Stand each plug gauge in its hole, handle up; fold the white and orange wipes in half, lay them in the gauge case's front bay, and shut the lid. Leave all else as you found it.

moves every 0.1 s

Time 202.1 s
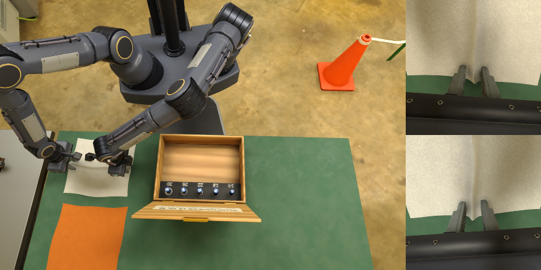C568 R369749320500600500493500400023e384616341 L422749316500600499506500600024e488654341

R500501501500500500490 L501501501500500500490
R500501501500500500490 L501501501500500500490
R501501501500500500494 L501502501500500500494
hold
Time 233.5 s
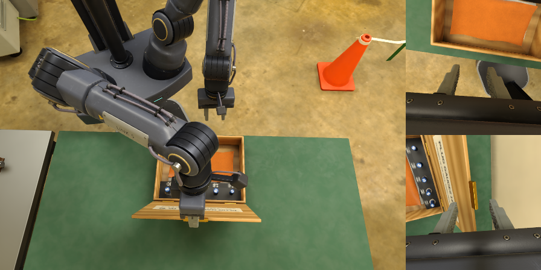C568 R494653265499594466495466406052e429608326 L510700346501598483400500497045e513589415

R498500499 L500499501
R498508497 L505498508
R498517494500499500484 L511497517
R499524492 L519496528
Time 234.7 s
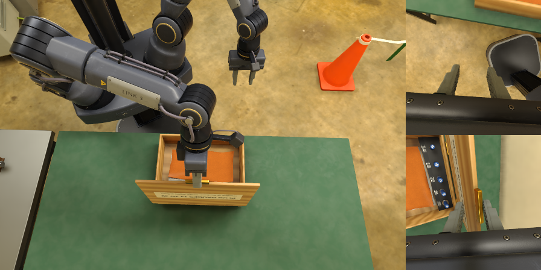C568 R496662288499590457496457410032e423596338 L537695380501598483400500497045e496583432

R500510550494500501500 L512497521
R501516548494500501500 L505498511
R502520547495500500500 L501499504
R500524543495500500500
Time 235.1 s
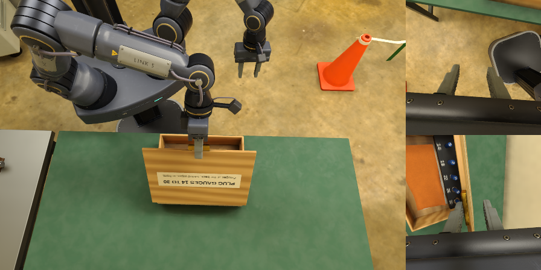C568 R496668308498587450496450414032e424593348 L540694386501599483400500497045e494583432

R499526541495500500500
R498530539495500500500
R498533536495500500500
R499536532495500500500
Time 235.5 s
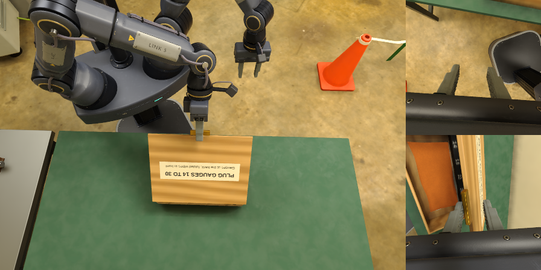C568 R497680324498582443496443418032e429594358 L540694386501599483400501497045e494583432

R500538530494500500500
R500541527494500500500e527518520
R500542525495500501500e528521520
R499543521495500500500e528523521
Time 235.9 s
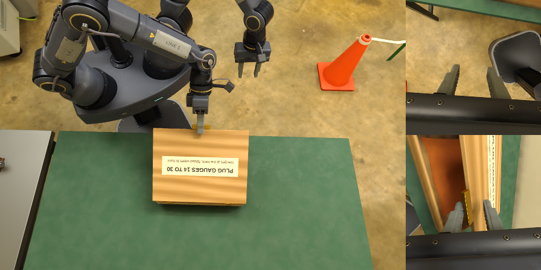C568 R497697335498578437497437422032e440600366 L540694386501599483400501497045e494583432

R499542518495500500500e526525523
R499538513497500500500
R499533509498500500500
R499525505
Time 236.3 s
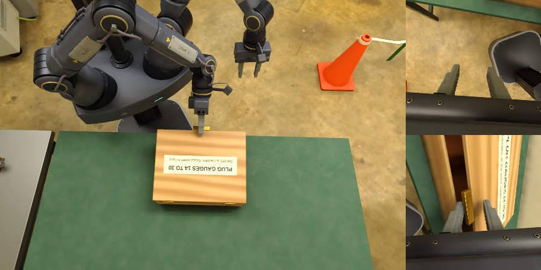C568 R497714341497574433497433426032e449610374 L540694386501599483400501497045e494583432

R499517503
R499512502
R499509501
R499506501
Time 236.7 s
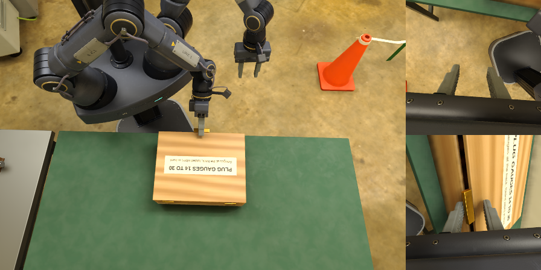C568 R497720342497574433497433426032e452614375 L540694386501599483400501497045e494583432

R499504501
R499503501
R499502501
R499502500
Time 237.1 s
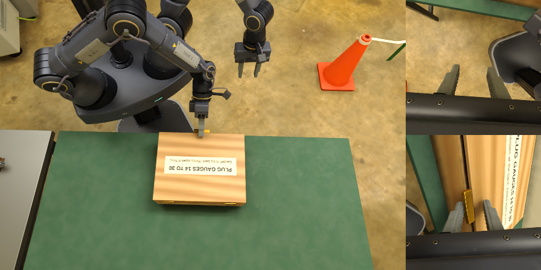C568 R497722342497574433497433426032e453615376 L540694386501599483400501497045e494583432

R499502500
R499502500
R499502500
R499502500
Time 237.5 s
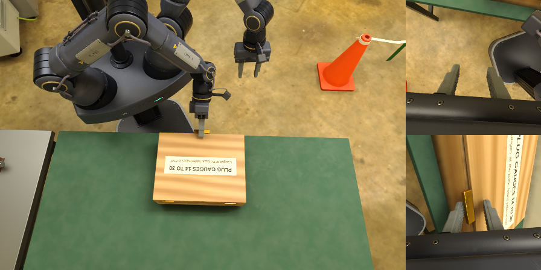C568 R497723342497574433497433426032e454616376 L540694386501599483400501497045e494583432

R499501501
R499501501
R499502501
R498503500
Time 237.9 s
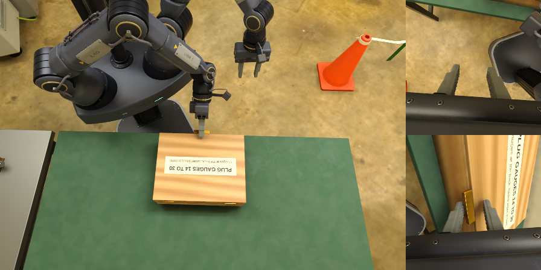C568 R498724342497574433497433426032e454617376 L540694386501599483400501497045e494583432

R498503501500500500518
R499502501
R499502501
hold
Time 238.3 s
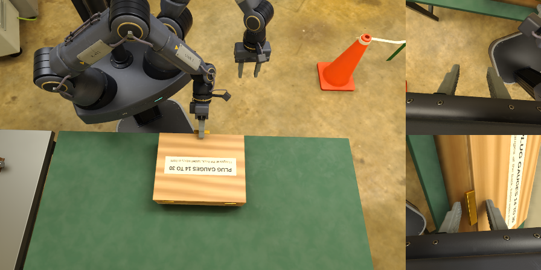C568 R497725343497574433497433426047e455617377 L540694386501599483400501497045e494583432

R499499501
R499492507
R499485512
R498475513
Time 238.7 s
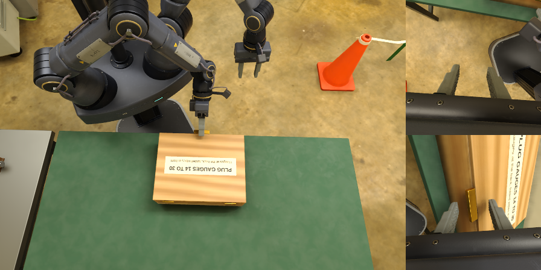C568 R498723345498574433497433426050e454616378 L540694386501599483400501497045e494583432

R498467509
R499457506
R500452503
R499452502
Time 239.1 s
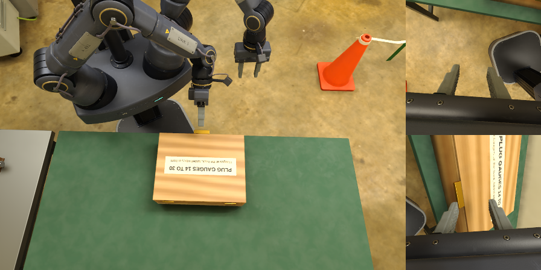C568 R497707348498574433497433426050e446606377 L540694386501599483400501497045e494583432

R499458501
R499470501
R499480500
R498490500
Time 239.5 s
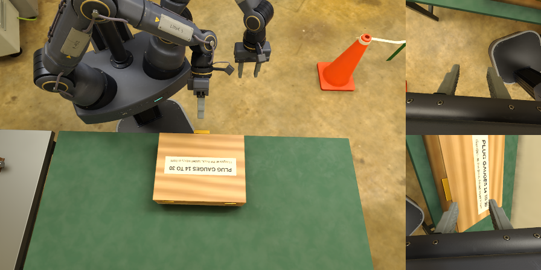C568 R497693348498574433497433426050e440600375 L540694386501599483400501497045e494583432

L499499500
hold
hold
hold
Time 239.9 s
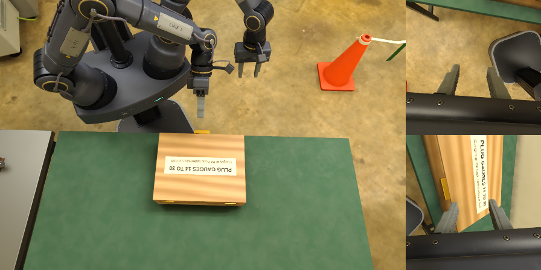C568 R497693348497574433497433426050e439600375 L540694386501599483400501497045e494583432

hold
hold
hold
hold
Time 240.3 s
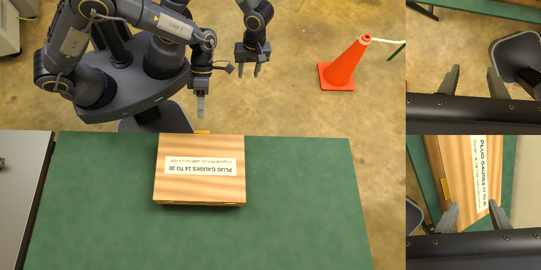C568 R497693348497574433497433426050e439600375 L540694386501599483400501497045e494583432

done
